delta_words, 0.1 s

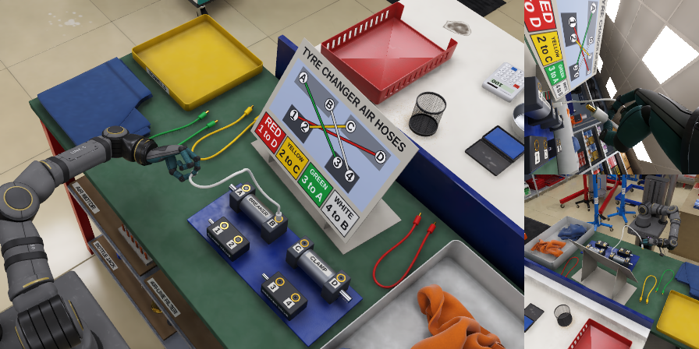R -115 1152 865, 64 41 -65, 64 -76 15, 0, tips 15 30 91, 18 45 93, 5 37 53. Base. Camera 1315, 3 80 61, 100 -4 0

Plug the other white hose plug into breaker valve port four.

R right 2 up 6 near 17 tipnear 12 cw 2 tipleft 1 open 1t500508496i499492495m500500501 B500500500
